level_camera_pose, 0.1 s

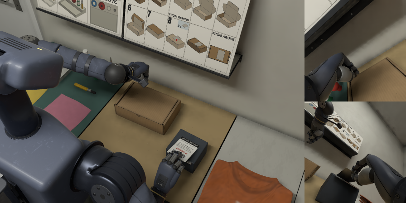R 65 1027 626, 53 28 80, 15 -96 24, 0, tips 14 41 123, 23 52 125, 6 52 125, -10 43 56, -22 42 51. L -48 979 939, 17 97 17, -48 24 -84, 0, tips 7 -45 123, 18 -46 124, 6 -43 74, -10 -41 66, -21 -39 59. Base. Camera 1135, -2 76 65, 100 2 0
R516757406553528580515404524000t500500500i500500500m500500500r500500500l500500500 L488745485517597517452524416000t500500500i500500500m500500500r500500500l500500500 B500500500

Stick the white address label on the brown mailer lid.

R516756406553529580515404525000t500507497i500497499m500495498 Lt507503502i499496501m500500499
